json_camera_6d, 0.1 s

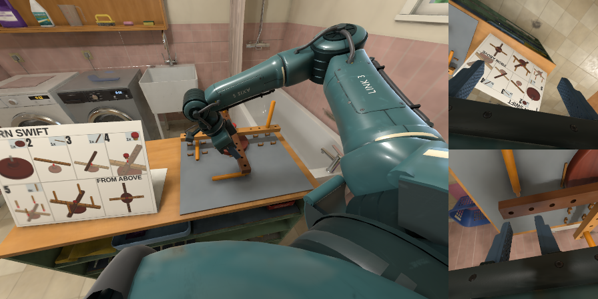R 35 5 503, 49 53 69, -24 -67 70, 34. L -351 -60 71, 0 73 69, -87 34 -36, 110. Base. Head -29 43. Camera 496, 0 -73 -69
{"right": {"position": [0.035, 0.005, 0.503], "rotation": [-0.834, 0.513, 0.203, -0.245, -0.674, 0.698], "gripper": 0.034}, "left": {"position": [-0.351, -0.060, 0.071], "rotation": [0.490, 0.599, -0.633, -0.872, 0.336, -0.357], "gripper": 0.110}, "base": [0.000, 0.000, 0.000], "head": [-0.511, 0.757]}

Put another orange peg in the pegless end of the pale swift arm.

{"right": {"position": [0.031, 0.047, 0.535], "rotation": [-0.848, 0.483, 0.218, -0.203, -0.676, 0.708], "gripper": 0.034}, "left": {"position": [-0.351, -0.060, 0.071], "rotation": [0.490, 0.599, -0.633, -0.872, 0.336, -0.356], "gripper": 0.110}, "base": [0.000, 0.000, 0.000], "head": [-0.510, 0.757]}
